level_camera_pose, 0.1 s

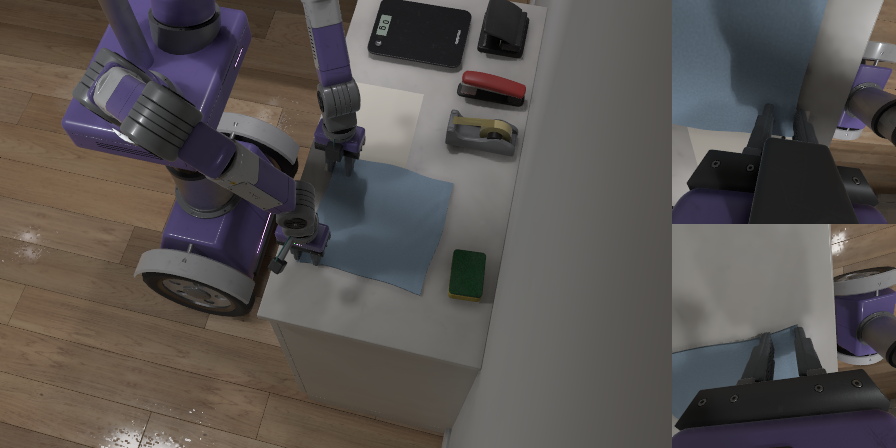R -137 1384 590, 0 100 0, -95 0 32, 30. L -69 1382 794, -3 99 -10, -95 0 31, 30. Camera 2199, -5 90 43, 100 6 0
R466846397500600500405500532030 L483846449497599490405500531030

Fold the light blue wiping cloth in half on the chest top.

R466847397500600500405500532020 L483846448497599490405500531020
